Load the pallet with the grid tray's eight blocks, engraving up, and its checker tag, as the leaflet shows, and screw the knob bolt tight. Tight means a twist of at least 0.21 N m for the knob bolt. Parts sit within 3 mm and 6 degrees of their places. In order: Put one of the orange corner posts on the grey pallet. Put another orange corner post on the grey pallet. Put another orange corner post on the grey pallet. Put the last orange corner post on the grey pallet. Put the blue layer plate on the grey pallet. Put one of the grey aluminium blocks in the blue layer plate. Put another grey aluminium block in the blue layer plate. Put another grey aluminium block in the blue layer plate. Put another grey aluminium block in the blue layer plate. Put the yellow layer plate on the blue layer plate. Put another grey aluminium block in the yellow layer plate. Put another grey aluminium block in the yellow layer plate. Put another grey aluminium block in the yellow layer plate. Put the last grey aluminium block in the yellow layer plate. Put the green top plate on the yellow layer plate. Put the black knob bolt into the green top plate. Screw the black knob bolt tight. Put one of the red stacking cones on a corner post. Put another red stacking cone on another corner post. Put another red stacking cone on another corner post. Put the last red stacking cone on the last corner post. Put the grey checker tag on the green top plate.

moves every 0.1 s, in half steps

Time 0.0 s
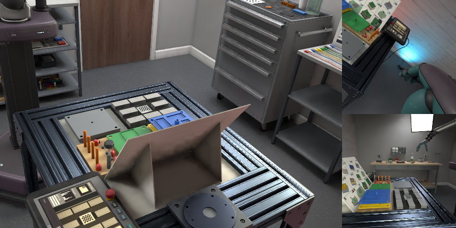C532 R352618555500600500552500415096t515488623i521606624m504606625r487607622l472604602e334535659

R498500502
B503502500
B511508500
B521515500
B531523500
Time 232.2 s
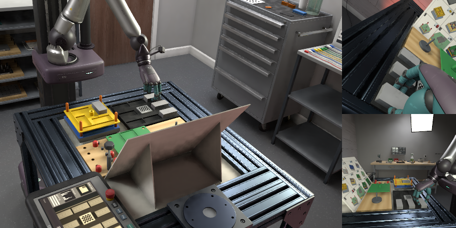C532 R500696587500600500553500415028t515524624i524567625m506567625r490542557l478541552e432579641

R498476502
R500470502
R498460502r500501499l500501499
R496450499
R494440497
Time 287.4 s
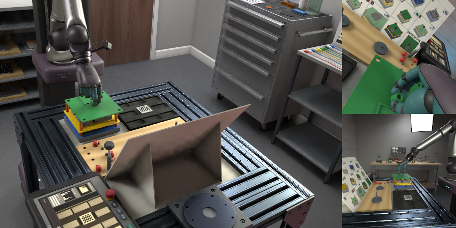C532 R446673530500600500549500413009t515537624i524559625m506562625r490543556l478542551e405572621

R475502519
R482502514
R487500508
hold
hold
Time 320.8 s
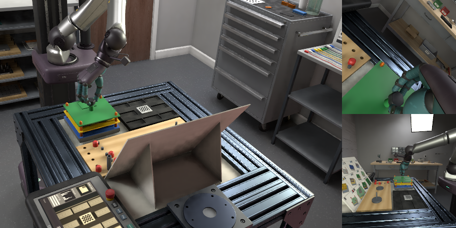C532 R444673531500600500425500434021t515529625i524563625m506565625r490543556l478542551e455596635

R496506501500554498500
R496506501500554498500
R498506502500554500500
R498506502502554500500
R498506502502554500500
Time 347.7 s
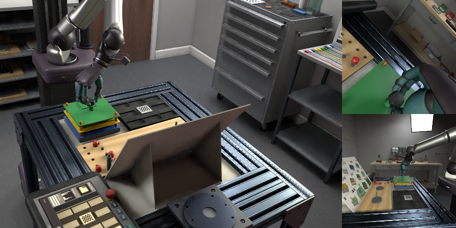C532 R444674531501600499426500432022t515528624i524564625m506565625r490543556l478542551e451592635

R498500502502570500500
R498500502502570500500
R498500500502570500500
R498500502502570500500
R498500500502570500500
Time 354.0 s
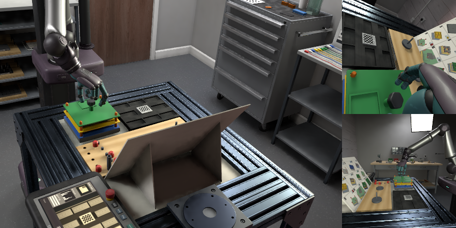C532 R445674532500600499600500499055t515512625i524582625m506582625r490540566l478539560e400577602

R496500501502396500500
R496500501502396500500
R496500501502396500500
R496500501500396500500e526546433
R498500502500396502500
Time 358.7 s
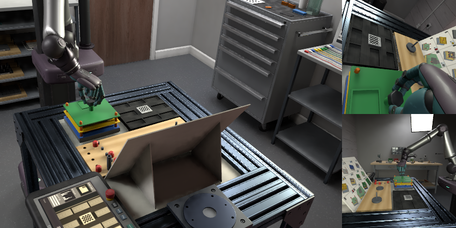C532 R444675531500600500600500496022t515528625i524564625m506564626r490543556l478542551e400577601

R501498504500568500500
R501498504498570500500
R500498502498570500500
R500500502498570500500
R502500502500568500500
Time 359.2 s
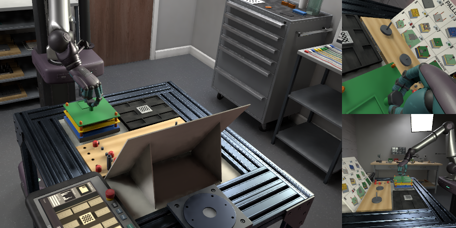C532 R444675531500600500587500450022t515527624i524564625m506564626r490543556l478542551e400573612

R502500502500568500500
R501500504500568500500
R501498504500570502500
R501498504500568502500
R501498504498568500500
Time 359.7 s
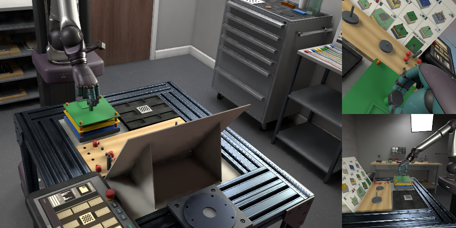C532 R444675531500600501553501415022t515528624i524565625m506564626r490543556l478542551e403572620

R502498502498566500500
R502498502498566500500e569508540
R502498502500566502500
R502498502500568502500t503515496i498492498m500491496
R502498500498568502500
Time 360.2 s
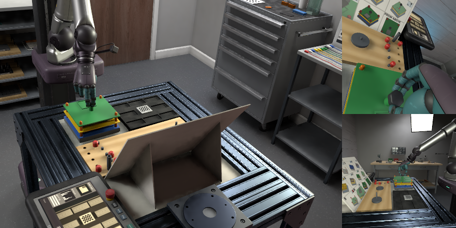C532 R444675531501600501510501400022t515528624i524565625m506564626r490543556l478542551e415573628

R502498500498570502500
R502496502498570502500
R502496502498570502500
R504496501500568502500
R504496501500568502500
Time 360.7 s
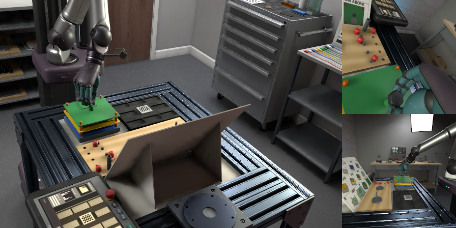C532 R444675531501600500462500407022t515528624i523565625m506564625r490543556l478542551e434580634

R502498500500570502500
R502498500500570502500
R502498500500570500500
R502498500500568500500
R502498500500568500500
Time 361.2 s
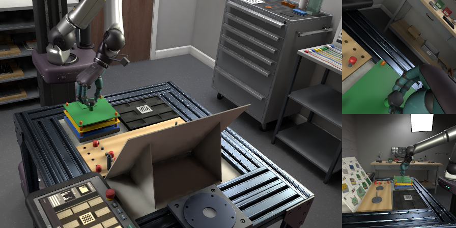C532 R444675531501600500423500436022t515528624i523564625m506564625r490543556l478542551e449591633

R502498500500568500500
R500498500502570500500
R500498500502570500500
R500498500502570500500
R500498500500570500500
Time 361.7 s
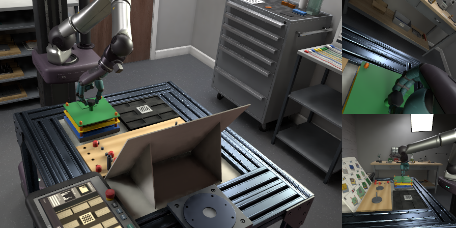C532 R444675531500600500402500479022t515528624i523565625m506564625r490543556l478542551e459601625

R500498500500570500500
R500498500502570500500
R500498500502568500500
R500500500502568500500
R500500500500566500500
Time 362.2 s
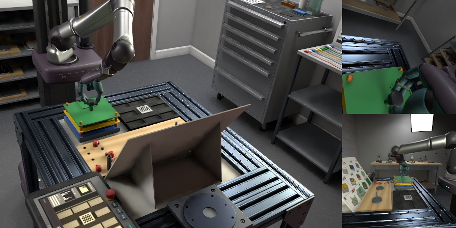C532 R444675532500600499402500522022t515528624i523565625m506564625r490543556l478542551e462608614

R500498500500562500500
R500498500502552500500
R498498498502540500500
R498498498502526500500
hold
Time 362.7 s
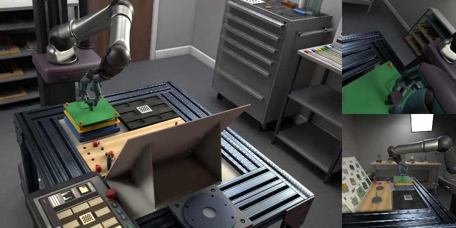C532 R444675531499600500418500558022t515528624i523565625m507564625r490543556l478542551e462612605

hold
hold
hold
Rt503512497i499494498m499493497
Rt501504499i500498499m500497499
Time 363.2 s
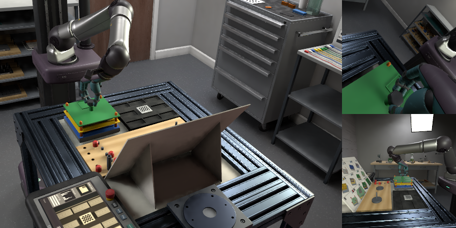C532 R444675531499600500420500560022t515528624i523565625m506564625r490543556l478542551e462613604

Rt500499500i500501500m500501500
Rt500497500i500503500m501503500
Rt500495500i500505500m500505500
Rt500484500i500516500m500517500r500499502l500500502
Rt500487500i500514500m500519499r500498506l500499503
Ri500510500m500512499r500498504
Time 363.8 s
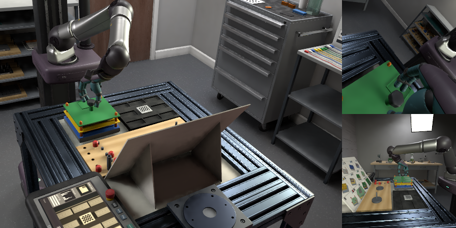C532 R444675531499600500420499560050t515515624i524579625m506580626r490542558l478541553e462613604

Rm500502500r501497504l501498505
Rr501498504l501499503
R496498501500496498500l500500503
R496498501500470498500m500499500r500500502l500500502
R498498502500440500500r499501503l500499503e509482552
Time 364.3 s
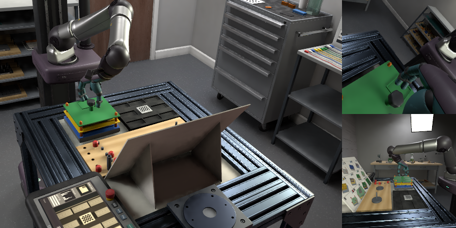C532 R444675531500600500419500558055t515512624i524582625m506582626r491539564l478540557e462612605

R498500502498414500500
R500500502498402500500r500501501
R498498502500398500500r500501500
R498498500500396502500
R498498500500394502500
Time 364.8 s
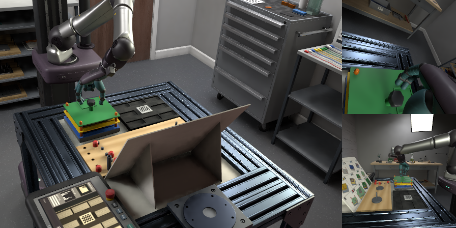C532 R444675531501600500400501496055t515512624i524582625m506581625r490540566l478539560e460604621

R498498500498394502500
R500500502498394502500
R500500502498394500500
R502500502500394500500
R500500502500396500500
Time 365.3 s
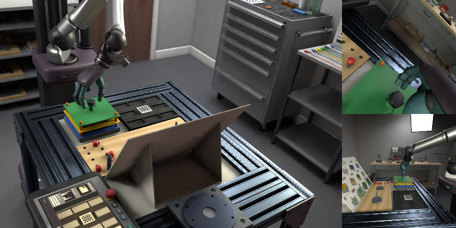C532 R444675531500600500423500436055t515512624i524582625m506581625r490540566l478539560e448589633

R500500502498396500500
R500500502498396500500
R498500502498398500500
R498500502498404500500
R498498502498412498500
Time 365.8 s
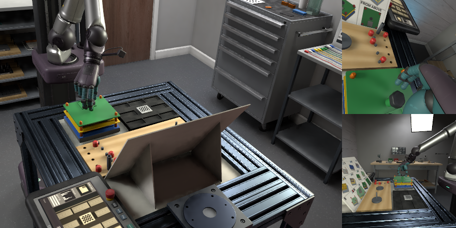C532 R444675531499600501491501400055t515512624i524582625m506581625r490540566l478539560e424576630

R498496502498424498500
R498494502498432498500
R498492502498436498500
R498494502498436500500
R496494499498436500500
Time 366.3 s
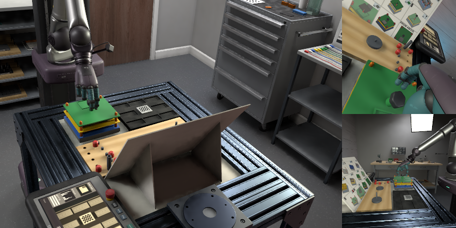C532 R445675532500600501536501407055t515512624i524582625m506581625r490540566l478539560e405572622

R498496500498434500500
R498496500498424498500e473506462
R500496500500412498500
R500496500500402498500
R500496500499398496500
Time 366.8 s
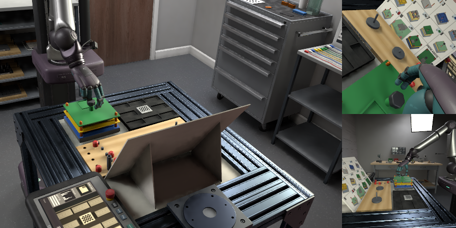C532 R444675532499600501581501442055t515512624i524582625m506581625r490540566l478539560e400573614

R498498500499396496500
R496498501500396498500
R496500501500394498500
R495500503502394500500
R495500503502394500500
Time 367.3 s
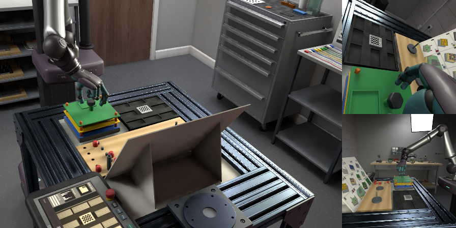C532 R445675532500600499599500510055t515512624i524582625m506581625r490540566l478539560e399578598

R496500501502396500500
R494500501500396500500
R494500501500396500500
R494502501500396500500
R496502499502398500500
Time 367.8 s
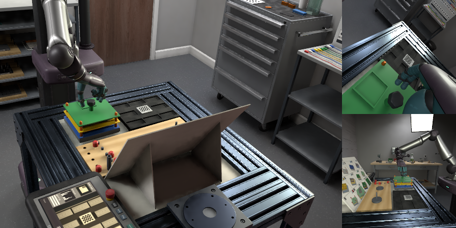C532 R444675532500600499567500574055t515512624i524582625m506581625r490540566l478539560e401587584

R498502500502404502500
R500500500502414502500e537534465
R500500502500432502500
R498500502500452500500
R498500502500472500500
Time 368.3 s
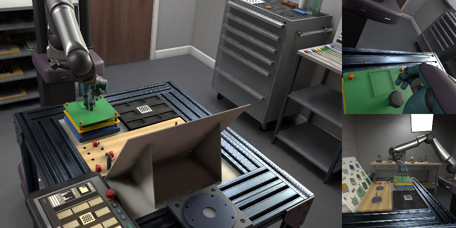C532 R444675531500600500517500599055t515512624i524582625m506581625r490540566l478539560e406593577

hold
hold
hold
hold
R498498500t500505500i500495500m500495500
hold
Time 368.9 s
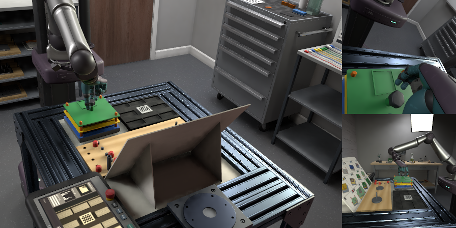C532 R444675531500600500511500599054t515512624i524581625m506581625r490540566l478539560e407593577

Rt500505500i500495500m500495500
Rt500504500i500495500m500495500
Rt500504500i500495500m500495500
Rt500504500i500495500m500495500
Rt500504500i500495500m500495500
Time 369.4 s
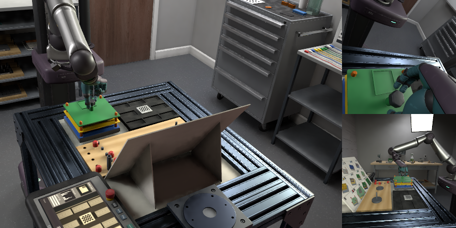C532 R444675531500600500511500599038t515519624i524572625m506572625r490540566l478539560e407593577

Rt500504500i500495500m500495500
Rt500504500i500495500m500495500
Rt500504500i500495500m500495500
Rt500504500i500495500m500495500
Rt500505500i500495500m500499500
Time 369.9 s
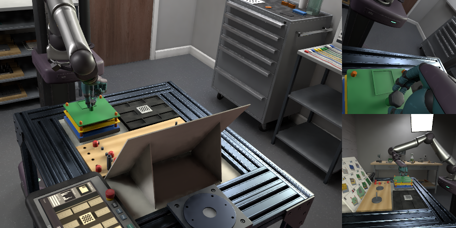C532 R444675531500600500511500599026t515525624i524566626m506566626r490540566l478539560e407593577

Rt500505500i500500499
Rt500503499i500498499m500497498
Rt501508498i499495499m500493498r500500498l501501498
Rt501509498i499493499r500500497
R500498502500510500500t501509498m500493498l501501497
R500498502500532500500t501510497i499494498r500500497l501500497
R500498500500552500500r500500497
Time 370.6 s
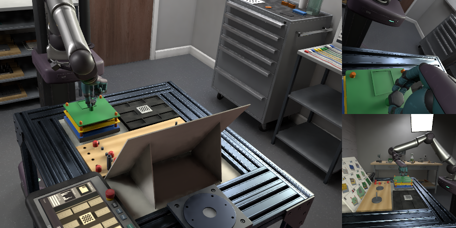C532 R444675531500600500517500599023t515527624i524564626m507565626r490540563l479540557e407593577

R500498500500564500500l500500498
R500496500500568500500t501510498m499493498r500500497l500500498
R500496502500570500500t501511498l500500498
R498496502500572500500i499493498m499492497r500501497l500501498
R498498502498572498500m500493497l500501498
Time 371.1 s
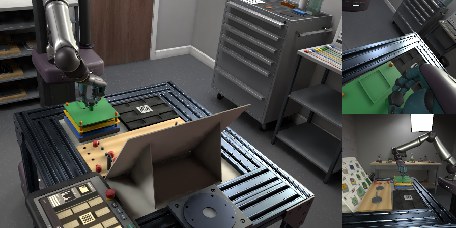C532 R444675531499600500559500581023t515527624i524564625m506564626r490540559l479540554e402588582

R498498502498572498500t500512497r500501498l500501498
R498498502500572498500r500501498l500501498
R498498500500572500500t501513496
R498498500500572500500r499501499
R498498502500572500500t502513496m499492497r499502499
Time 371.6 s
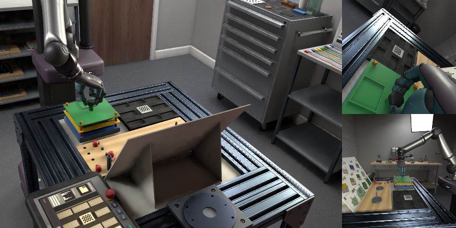C532 R444675532500600500591500542022t515527624i524564625m507564626r490542556l478542551e399582590

R498498502500572500500
R498498502498572500500
R500498502498572500500
R500496502498572500500
R500496502500570500500
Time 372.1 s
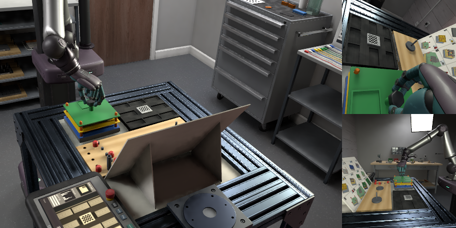C532 R444675532500600500600500493022t515527624i524564625m506564625r490543556l478542551e398576602

R500496500500570500500
R500496500500570500500
R500496502498572500500
R500496502498572500500
R498496502498572500500
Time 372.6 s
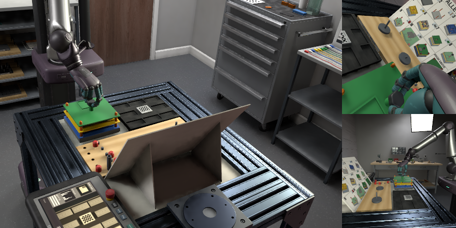C532 R444675531500600500584500446022t515527624i524563625m506564625r490543556l478542551e399573612

R498496502500572500500
R498496502498568500500
R498496502498564500500
R500496502498554500500
R500496500500540500500
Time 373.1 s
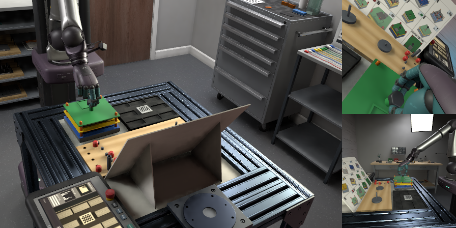C532 R444675531500600500552500414022t515527624i524563625m506564625r490543556l478542551e402571620

R500496500500526500500
hold
hold
hold
hold
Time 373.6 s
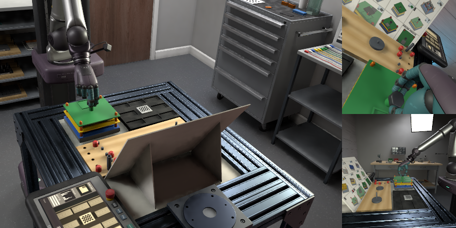C532 R444675531500600500541500409022t514527624i524563625m506564625r490543556l478542551e404571622

hold
R498498502500520500500
R498498502500540500500
R498498502500554500500e562508535
R498498502500560500500
